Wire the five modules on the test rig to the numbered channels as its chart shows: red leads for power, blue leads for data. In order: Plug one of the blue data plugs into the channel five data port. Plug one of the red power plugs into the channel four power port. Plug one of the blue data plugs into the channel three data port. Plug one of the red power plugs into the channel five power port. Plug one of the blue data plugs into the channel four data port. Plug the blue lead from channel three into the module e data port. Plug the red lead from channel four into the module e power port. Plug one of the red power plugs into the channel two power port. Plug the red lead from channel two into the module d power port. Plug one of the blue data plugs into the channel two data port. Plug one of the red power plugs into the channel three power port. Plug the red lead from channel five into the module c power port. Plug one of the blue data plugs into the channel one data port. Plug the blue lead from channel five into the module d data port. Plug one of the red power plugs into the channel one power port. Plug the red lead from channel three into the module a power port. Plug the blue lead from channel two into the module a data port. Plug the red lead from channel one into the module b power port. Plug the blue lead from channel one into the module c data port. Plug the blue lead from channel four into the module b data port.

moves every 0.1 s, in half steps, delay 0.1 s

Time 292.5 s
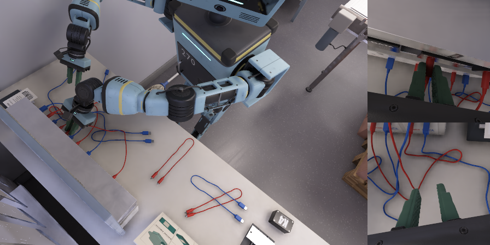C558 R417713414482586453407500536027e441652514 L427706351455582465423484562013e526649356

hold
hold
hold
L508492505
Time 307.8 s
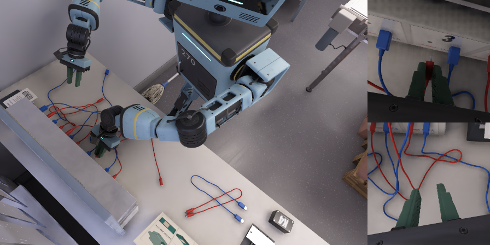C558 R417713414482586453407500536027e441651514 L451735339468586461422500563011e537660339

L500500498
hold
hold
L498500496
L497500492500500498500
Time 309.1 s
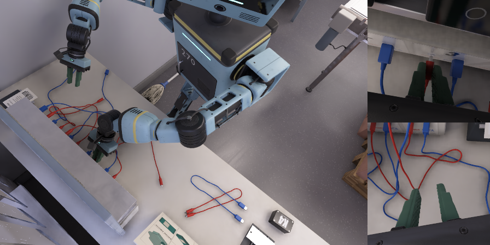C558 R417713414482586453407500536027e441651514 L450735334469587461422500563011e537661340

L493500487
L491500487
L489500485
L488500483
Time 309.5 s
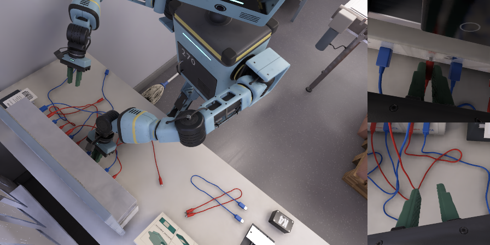C558 R417713414482586453407500536027e441651514 L449734334469587462422501563011e536661341

L486500479
L484500476
L482502476
L498502498500500502500
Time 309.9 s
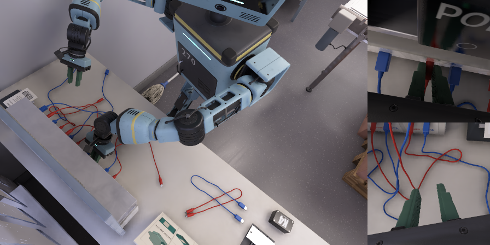C558 R417713414482586453407500536027e441651514 L448734333470588462422501563011e536662342

L498502496498500504500
L498502498498500502500
hold
hold
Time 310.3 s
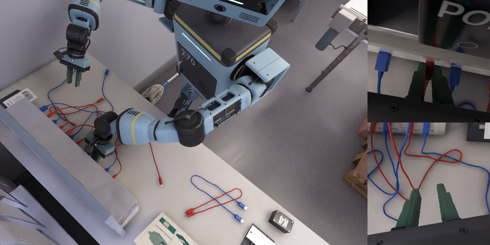C558 R417713414482586453407500536027e441651514 L448735333469587462422500563011e536662341

hold
R500502498500514500500 L500500498498500502500
R502502500500530500500 L502500498498500502516
R508504499500548500500
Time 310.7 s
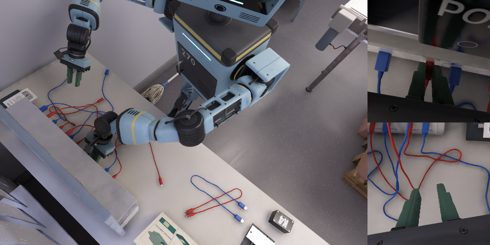C558 R417713414479586454409500542027e441651513 L448735333469587461422500563011e536662341

R512508499500562500500 L502498502
R516510500500570500500 L509486511
R516510500500574498500 L520470518
R516510500498578500500 L542456518502502498500
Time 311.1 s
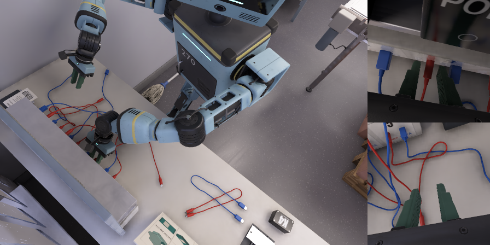C558 R419715414461586469438500578027e439652505 L449732334469587461422500563027e538659339

R516512500498578500500e491500427 L565452511504502496500
R516512500500576500500 L586462487507502495500
R516510502500576498500 L602478468509504493500
R518512502500578498500 L611486455509506491500
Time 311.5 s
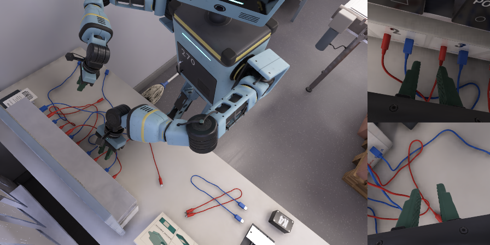C558 R422717414450586495490500599027e438653489 L464724334470588464423500564027e552650326

R516510500500576500500 L613488453509506491500
R516510500500576500500 L613490453509504491500
R518510502500576500500 L613490453509504491500
R518510502500576500500e512508443 L611488453509506491500e610484465
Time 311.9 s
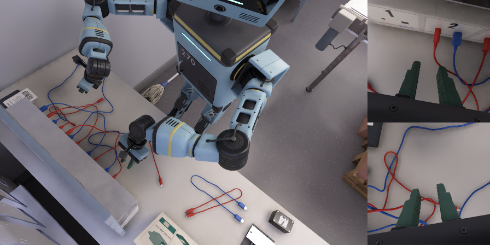C558 R426719415455587523546500589027e440657475 L488721324474592471426500567027e574647314

R516512500500576500500e514484445 L611490453509506491500e611486473
R514510499500576500500e513478449 L611488451509506489500
R516510500498576500500e512482457 L613490451509504489500
R516510502498576500500e511496469 L611488453509504491500
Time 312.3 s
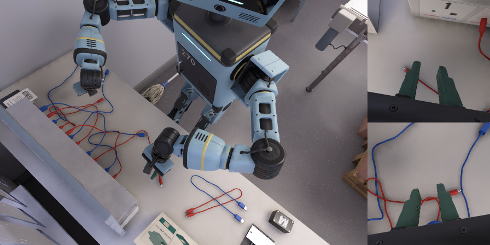C558 R429722415475586543587500550027e442654464 L512719314479595478429500571027e599645310

R516510502500576500500e511502475 L611488455509506491500
R516514502500574498500e508504481 L609488455509506491500
R514516499498574500500e503512492 L609490453509504491500
R514514499498576500500e500518504 L609488453507504491500
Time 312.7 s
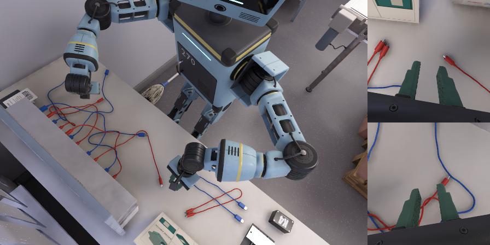C558 R433724415502587550600500496027e444655460 L536716305484598485432500573027e623647313

R514516501500576498500 L609488453507506489500
R514520503500572500500 L603490456507506491500
R512526501500566500500 L593490459507504491500
R506532501500546500500 L569492471505504492500
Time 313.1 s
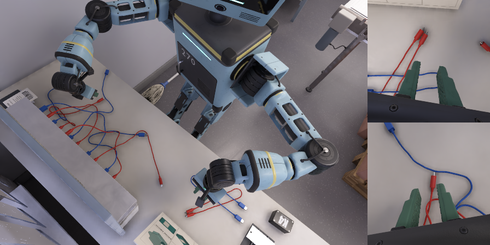C558 R436728415528587541583500444027e443660463 L559714295490599492435500576027e640652319

R500536500500528500500 L544496480502504496500
R500524500 L521498488500502498500
hold
hold
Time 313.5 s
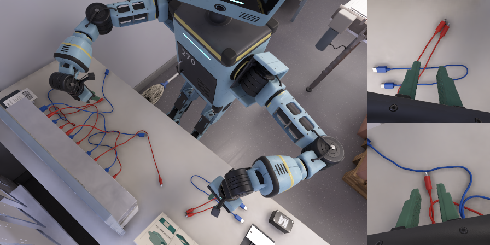C558 R436734415535587536571500430027e443663464 L568713292492599494437500578027e644653321

hold
R505516507500500500497
R511534515498502500495
R510546517
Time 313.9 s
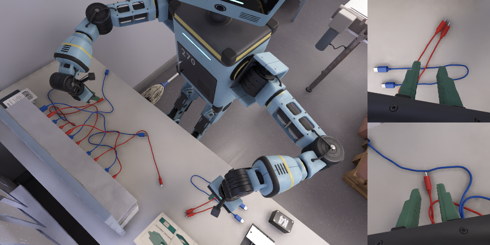C558 R437736416535587535571500430022e443665466 L568713292492600494437500577027e644653321

R507546515
R505542507
R502532502
R502518500
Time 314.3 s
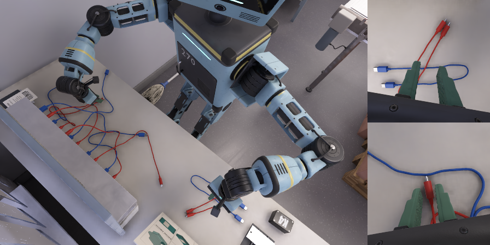C558 R439745418535587534571499429022e443669466 L568713292492600494437500577027e644653321

hold
hold
R498500500500502500478
hold
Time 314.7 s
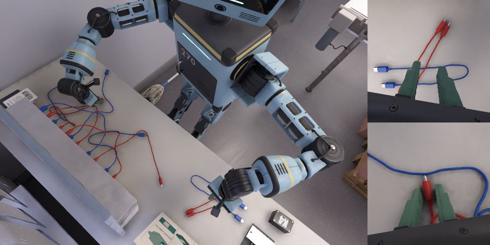C558 R439746419536587534570499429021e443670466 L568713292492600494437500577027e644653321

hold
hold
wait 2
R500478500500496500500
R500456500500492500500
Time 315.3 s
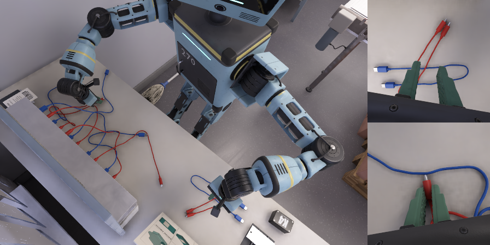C558 R439746419536587534570499429011e443669467 L568713292492600494437500577027e644653321

R502432496500486500500
R505420490502478500500
R509420473502458500500
R515432455500438500500
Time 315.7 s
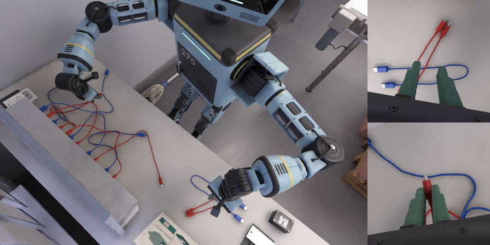C558 R439731417530587539580500439011e443660465 L568713292492600494437500577027e644653321

R518450443500426500500
R518462440502424500500e531464429
R518468440502424502500e535452429
R518468440500424502500e534454441
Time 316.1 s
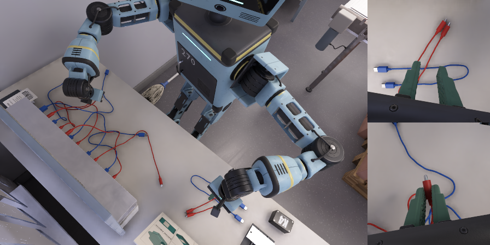C558 R443721405506587550599500490011e449652449 L568713292493600494437500577027e644654321

R518468441500424500500
R518472441500424500500
R518470440500424500500
R518470440500424500500
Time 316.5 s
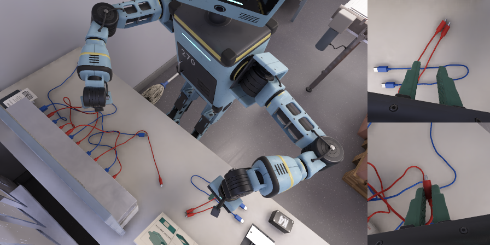C558 R446715394481587546592500538011e454647442 L568713292492600494437500577027e644654321

R518470440500422500500
R518468440498422500500
R518470440498424500500
R518470440500424502500
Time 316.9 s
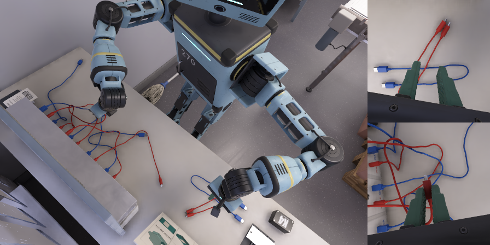C558 R450708379457587525550500587011e459640438 L568713292492600494437500577027e644654321

R518470440500424502500
R518470440500424500500
R516470439500424500500
R516470439500422500500
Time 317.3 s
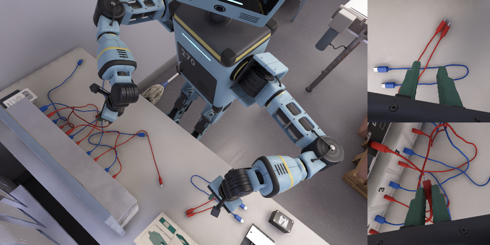C558 R454701366450587498495500600011e459635438 L568713292492600494437500577027e644654321

R516470441500422500500
R518472441500424500500
R518486440500432500500
R514508441498442500500
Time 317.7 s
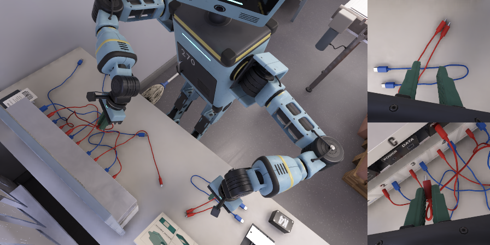C558 R458695353459587471442500582011e458635440 L568713292492600494437500577027e644654321

R497540447498462500500
R478562458500482500500
R473558467500490502500
R478538476500492502500 L500500500
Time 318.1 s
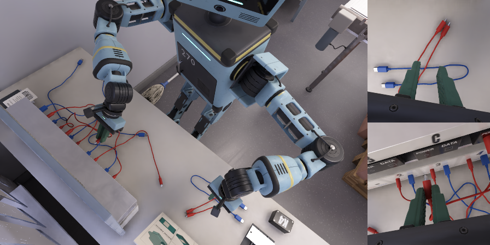C558 R456704342468587462424500565011e459644436 L568713292492600494437500577027e644654321

R489518487500494500500
R496506498
hold
hold
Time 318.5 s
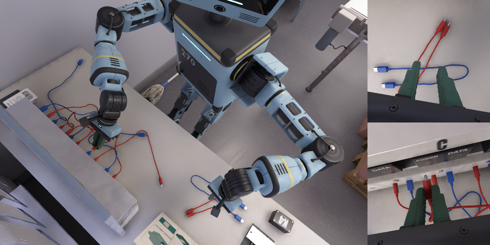C558 R454708340469587461422500563011e459646436 L568713292492599494437500577027e644654321

hold
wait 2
R496500500
R492498497502500498500
R490498497
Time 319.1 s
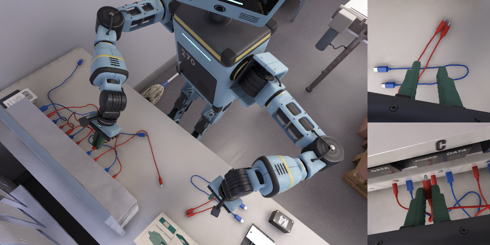C558 R453708340469587462422500563011e459646435 L568713292492600494437500577027e644654321

R490498497502502498500
R488500497502502498500
R490500495
R493500493
